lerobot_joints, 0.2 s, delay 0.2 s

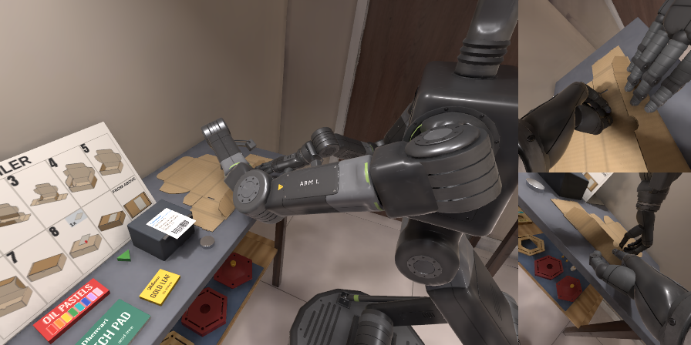R joints 18 25 -44 125 5 -77 35, 400 -66 807, 14 5 -99, 94 32 14, 52, tips 67 79 83, 26 141 100, 5 151 104, -18 145 97, -40 121 87. L joints 61 3 -52 55 64 -69 -43, 569 -44 818, 4 7 -100, -22 97 6, 6, tips 15 -36 124, 21 -56 125, 4 -57 125, -12 -58 122, -28 -60 110. Torso joints 285. Base. Camera 97 631 1364, 40 -74 -55, -88 -48 1
{"right_j1.pos": 17.6, "right_j2.pos": 25.5, "right_j3.pos": -43.8, "right_j4.pos": 124.7, "right_j5.pos": 5.4, "right_j6.pos": -77.2, "right_j7.pos": 34.6, "right_grip.pos": 54, "right_thumb_x.pos": 67.3, "right_thumb_y.pos": 79.0, "right_thumb_z.pos": 82.7, "right_index_x.pos": 26.2, "right_index_y.pos": 140.8, "right_index_z.pos": 100.5, "right_middle_x.pos": 5.0, "right_middle_y.pos": 151.4, "right_middle_z.pos": 104.4, "right_ring_x.pos": -17.8, "right_ring_y.pos": 144.7, "right_ring_z.pos": 97.5, "right_little_x.pos": -39.6, "right_little_y.pos": 121.4, "right_little_z.pos": 87.4, "left_j1.pos": 61.0, "left_j2.pos": 2.8, "left_j3.pos": -52.2, "left_j4.pos": 54.9, "left_j5.pos": 63.5, "left_j6.pos": -68.9, "left_j7.pos": -42.8, "left_grip.pos": 6, "left_thumb_x.pos": 15.4, "left_thumb_y.pos": -36.0, "left_thumb_z.pos": 124.4, "left_index_x.pos": 21.2, "left_index_y.pos": -56.3, "left_index_z.pos": 125.0, "left_middle_x.pos": 4.0, "left_middle_y.pos": -56.8, "left_middle_z.pos": 125.0, "left_ring_x.pos": -12.5, "left_ring_y.pos": -57.7, "left_ring_z.pos": 122.0, "left_little_x.pos": -28.0, "left_little_y.pos": -59.8, "left_little_z.pos": 109.6, "t1.pos": 284.6, "forward.pos": 0.0, "left.pos": 0.0, "turn_left.pos": 0.0}

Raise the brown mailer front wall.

{"right_j1.pos": 21.7, "right_j2.pos": 23.3, "right_j3.pos": -43.2, "right_j4.pos": 119.3, "right_j5.pos": 10.5, "right_j6.pos": -80.7, "right_j7.pos": 32.7, "right_grip.pos": 56, "right_thumb_x.pos": 65.9, "right_thumb_y.pos": 79.0, "right_thumb_z.pos": 81.7, "right_index_x.pos": 26.0, "right_index_y.pos": 141.1, "right_index_z.pos": 99.6, "right_middle_x.pos": 4.1, "right_middle_y.pos": 153.8, "right_middle_z.pos": 101.6, "right_ring_x.pos": -17.7, "right_ring_y.pos": 144.7, "right_ring_z.pos": 97.4, "right_little_x.pos": -39.9, "right_little_y.pos": 122.2, "right_little_z.pos": 86.1, "left_j1.pos": 60.7, "left_j2.pos": 2.7, "left_j3.pos": -52.4, "left_j4.pos": 54.4, "left_j5.pos": 63.4, "left_j6.pos": -68.7, "left_j7.pos": -43.0, "left_grip.pos": 9, "left_thumb_x.pos": 15.4, "left_thumb_y.pos": -36.1, "left_thumb_z.pos": 124.3, "left_index_x.pos": 21.2, "left_index_y.pos": -63.2, "left_index_z.pos": 127.9, "left_middle_x.pos": 4.0, "left_middle_y.pos": -56.5, "left_middle_z.pos": 124.3, "left_ring_x.pos": -12.4, "left_ring_y.pos": -58.4, "left_ring_z.pos": 121.9, "left_little_x.pos": -27.8, "left_little_y.pos": -60.6, "left_little_z.pos": 109.5, "t1.pos": 284.3, "forward.pos": 0.0, "left.pos": 0.1, "turn_left.pos": 0.0}
